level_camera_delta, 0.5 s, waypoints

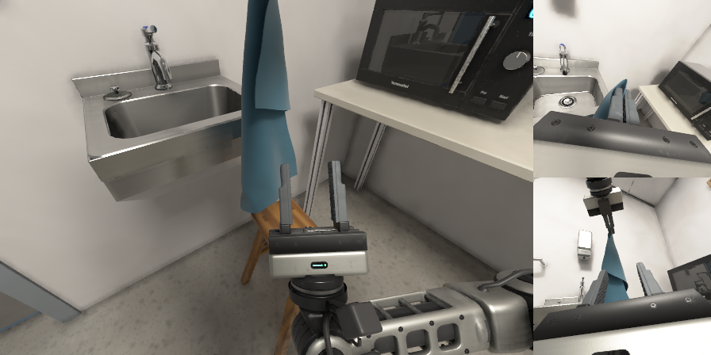R 54 166 208, -5 -73 68, 100 -6 1, 50. L 8 -60 343, -7 27 96, 99 -11 10, 2. Head 10 40. Camera 1068, 0 64 77, 100 0 0

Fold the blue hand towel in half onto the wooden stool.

R417474520474522516500 L499500499500500500498
